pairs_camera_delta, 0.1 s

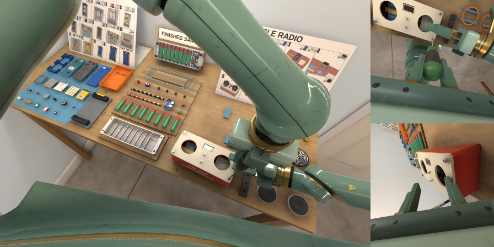R 155 121 552, -81 -13 57, 37 65 67, 49. L 139 86 410, -1 52 85, 92 34 -20, 29. Base. Camera 637, 0 -53 -85

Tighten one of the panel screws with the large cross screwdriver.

R: position x=+1 y=+2 z=+3 rotation rx=-0.4 ry=+0.4 rz=-0.1 grip=+1 | L: position x=+0 y=+0 z=+0 rotation rx=+0.5 ry=-12.5 rz=-21.1 grip=-9
